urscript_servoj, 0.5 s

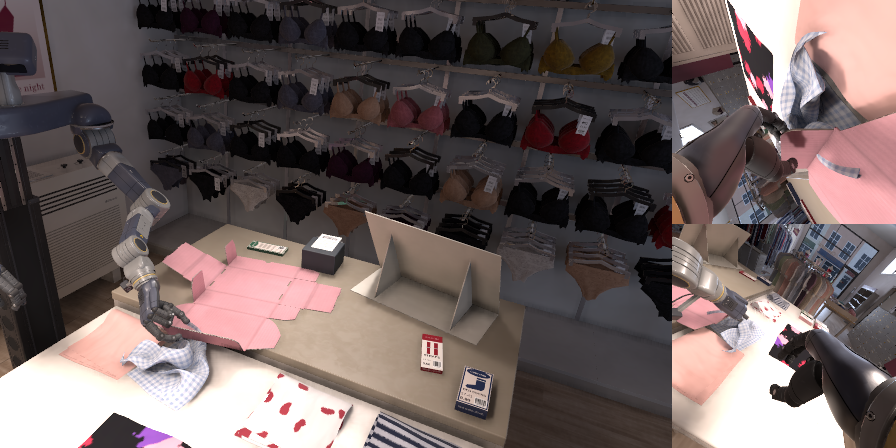R joints 94 69 -78 111 81 -55 3, 467 -331 192, 22 21 -95, 95 17 26, 42, tips 15 18 124, 24 75 126, 6 75 125, -10 40 66, -21 39 60. L joints -9 60 -61 47 11 -45 -33, 700 -74 56, 74 40 -54, -30 92 26, 37, tips 15 -22 124, 24 -73 125, 6 -74 125, -10 -40 66, -21 -39 59. Torso joints 610. Base. Camera 1460 -783 820, -40 82 -41, 88 46 7
servoj([1.6412, 1.2118, -1.3629, 1.9426, 1.4191, -0.9646, 0.0604]) # right
rq_move(144) # right
set_thumb([0.015, 0.018, 0.124]) # right
set_index([0.024, 0.075, 0.126]) # right
set_middle([0.006, 0.075, 0.125]) # right
set_ring([-0.010, 0.040, 0.066]) # right
set_little([-0.021, 0.039, 0.060]) # right
servoj([-0.1582, 1.0404, -1.0732, 0.8237, 0.1994, -0.7811, -0.5695]) # left
rq_move(158) # left
set_thumb([0.015, -0.022, 0.124]) # left
set_index([0.024, -0.073, 0.125]) # left
set_middle([0.006, -0.074, 0.125]) # left
set_ring([-0.010, -0.040, 0.066]) # left
set_little([-0.021, -0.039, 0.059]) # left
set_torso([0.610])
set_base([0.000, 0.000, 0.0000])

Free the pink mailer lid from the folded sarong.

servoj([-0.1629, 1.0458, -1.0687, 0.7680, 0.2146, -0.7314, -0.5893]) # left
rq_move(171) # left
set_thumb([0.015, -0.025, 0.124]) # left
set_index([0.024, -0.069, 0.125]) # left
set_middle([0.006, -0.069, 0.125]) # left
set_ring([-0.010, -0.040, 0.067]) # left
set_little([-0.021, -0.039, 0.060]) # left
